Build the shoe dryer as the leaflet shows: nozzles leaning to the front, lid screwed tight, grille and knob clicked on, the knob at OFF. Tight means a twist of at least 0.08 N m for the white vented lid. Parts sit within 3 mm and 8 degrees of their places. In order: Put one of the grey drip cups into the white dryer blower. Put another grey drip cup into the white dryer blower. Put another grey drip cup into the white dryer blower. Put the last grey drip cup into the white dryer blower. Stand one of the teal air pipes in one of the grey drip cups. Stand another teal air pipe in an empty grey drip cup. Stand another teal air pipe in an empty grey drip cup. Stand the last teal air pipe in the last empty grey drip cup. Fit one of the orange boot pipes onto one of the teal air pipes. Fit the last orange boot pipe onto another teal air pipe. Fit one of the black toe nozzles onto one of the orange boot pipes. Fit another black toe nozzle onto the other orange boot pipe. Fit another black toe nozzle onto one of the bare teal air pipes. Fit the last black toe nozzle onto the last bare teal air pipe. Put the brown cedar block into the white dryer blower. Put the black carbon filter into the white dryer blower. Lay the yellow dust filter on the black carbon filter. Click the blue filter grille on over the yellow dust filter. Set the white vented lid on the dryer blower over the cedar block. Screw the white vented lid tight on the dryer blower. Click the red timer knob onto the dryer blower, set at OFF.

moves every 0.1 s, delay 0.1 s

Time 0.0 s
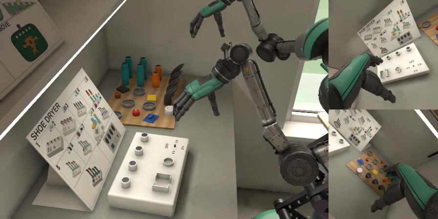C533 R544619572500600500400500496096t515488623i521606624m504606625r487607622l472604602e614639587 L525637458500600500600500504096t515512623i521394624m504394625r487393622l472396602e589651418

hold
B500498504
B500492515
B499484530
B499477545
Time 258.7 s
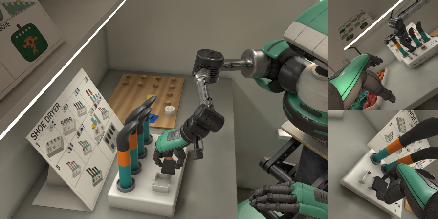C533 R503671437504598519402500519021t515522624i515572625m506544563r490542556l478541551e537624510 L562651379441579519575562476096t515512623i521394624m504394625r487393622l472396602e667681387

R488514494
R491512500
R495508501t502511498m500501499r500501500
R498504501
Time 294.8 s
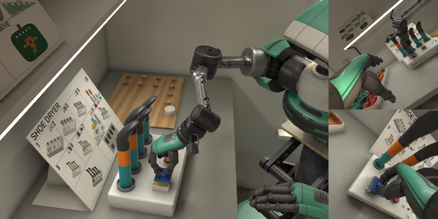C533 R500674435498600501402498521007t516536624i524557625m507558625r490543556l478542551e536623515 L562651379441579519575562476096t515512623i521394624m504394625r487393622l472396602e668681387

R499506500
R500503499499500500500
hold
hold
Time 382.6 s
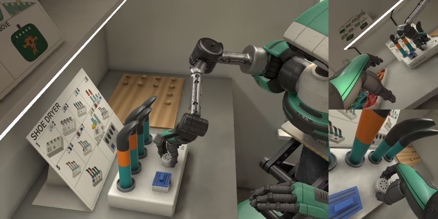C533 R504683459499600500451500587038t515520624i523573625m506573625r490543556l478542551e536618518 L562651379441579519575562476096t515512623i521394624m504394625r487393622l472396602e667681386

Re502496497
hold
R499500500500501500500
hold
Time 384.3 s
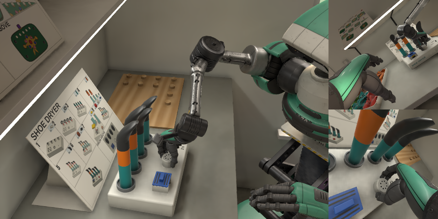C533 R504683459499600500453500588041t515518624i524574625m506574625r490543556l478542551e537616517 L562651379441579519575562476096t515512623i521394624m504394625r487393622l472396602e667682386

Rt501498500i500503500m500503500
Rt501492500i500507500m500507500r500498502l500499502
Rt500493500i500507500m500507500r500499504l500499503
Rr500498507l501498506
Ri500503500l500499504
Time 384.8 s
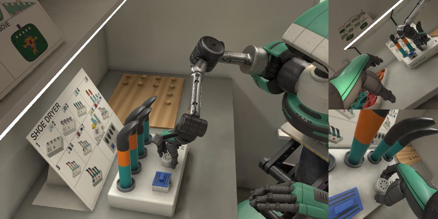C533 R504683459499600500453500588054t516512624i524581625m506581625r490542558l478541552e537616517 L562651379441579519575562476096t515512623i521394624m504394625r487393622l472396602e667682386

Rr499500504
Rr500500502l500500502
Rr500500502
hold
Rr500499501l500500501
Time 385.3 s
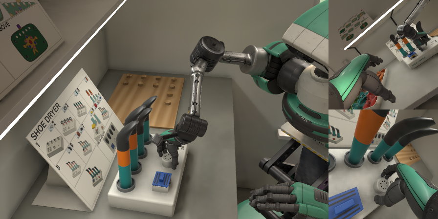C533 R504683459499600500453500588058t515510624i524583625m506583625r490541565l478540558e537616517 L562651379441579519575562476096t515512623i521394624m504394625r487393622l472396602e667682386

Rr500499501
Rr500499501
R500498500l501499501
R500495501
R500490500
R501484500e503491500
R501478502500499500500e504483502
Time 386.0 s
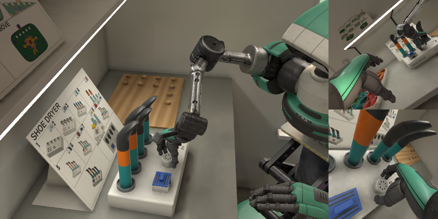C533 R504681459499600500453500588058t515510624i524583625m506583625r490540566l479539559e537615517 L562651379441579519575562476096t515512623i521394624m504394625r487393622l472396602e667682386

R503473509500498500500e504480511
R506476519500496500500
R509483532500493500500
R512493542501490499500
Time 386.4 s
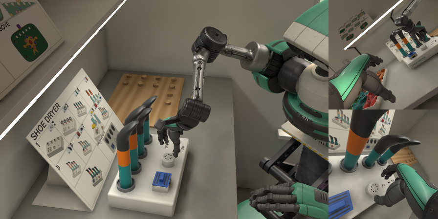C533 R505671463499600499450500587058t515510624i524583625m506583625r490540566l479539559e538608522 L562651379441579519575562476096t515512623i521394624m504394625r487393622l472396602e667681386

R514497545501490499500
R513497545500490500500
R511498546500491500500e505497552
R508500547501493499500
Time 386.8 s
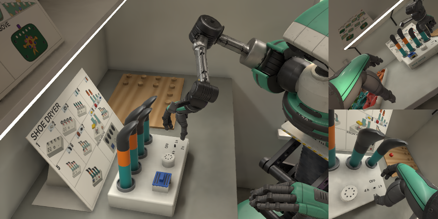C533 R511669481499600499438500579058t515510624i524583625m506583625r490540566l479539559e537605544 L562651379441579519575562476096t515512623i521394624m504394625r487393622l472396602e667681386

R505501547501494499500
R502502547501495499500
R499502546501495500500
R495502545501496500500t500501500i500499500
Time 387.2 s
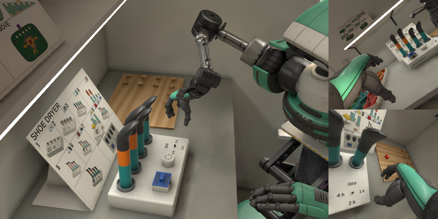C533 R513669500500600499431500572058t515510624i524583625m506583625r490540566l479539559e541608566 L562651379441579519575562476096t515512623i521394624m504394625r487393622l472396602e667681386

R490502544501497500500
R483504541500498500500m501499501
R475505537500498500500
R469506533t500502500i500499500m501500500
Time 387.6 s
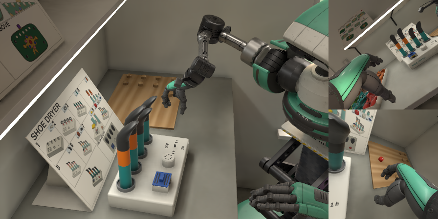C533 R509670519500600499427500569057t515511624i524583625m506583625r490540566l479539559e549619584 L562651379441579519575562476096t515512623i521394624m504394625r487393622l472396602e667681386

R466507530t500507500i500497500m500498500r500500499
R465508528t500501500i500499500m500499500r500501500
R465508528t500505500i500497500m499496500
R464508528t499499500i500499500m500499500r500500501
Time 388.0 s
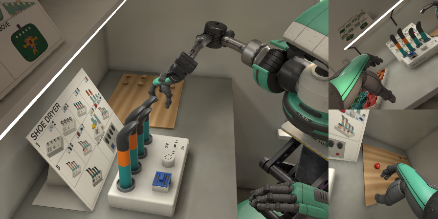C533 R496673532501600499426501568051t516515624i524581625m507581625r490540565l479539559e554627592 L562651379441579519575562476096t515512623i521394624m504394625r487393622l472396602e667681386

R462507528
R463509526
R468515522
R474519516
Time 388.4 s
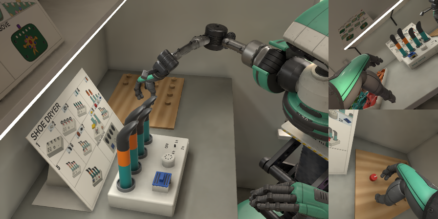C533 R481677544501600500427501568050t515514624i524580625m507580625r490540566l479539559e555629593 L562651379441579519575562476096t515512623i521394624m504394625r487393622l472396602e667681386

R481520509e494504495
R487518502e494503495
R492514499e495503495
R495506499
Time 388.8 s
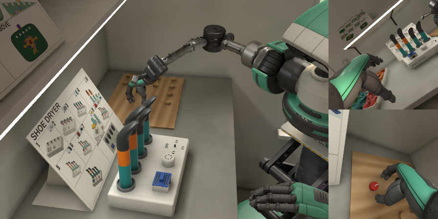C533 R473685549501600500427501568051t515514624i524580625m507580625r490540566l479539559e553631592 L562652379441579519575562476096t515512623i521394624m504394625r487393622l472396602e667682386

hold
R500500500
hold
hold
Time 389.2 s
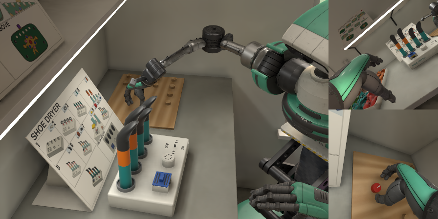C533 R471687549500600500427500568051t515514624i524580625m507580625r490540566l479539559e552631591 L562651379441579519575562476096t515512623i521394624m504394625r487393622l472396602e667682386

hold
R500502499
R500504499
R501507499
R501509500
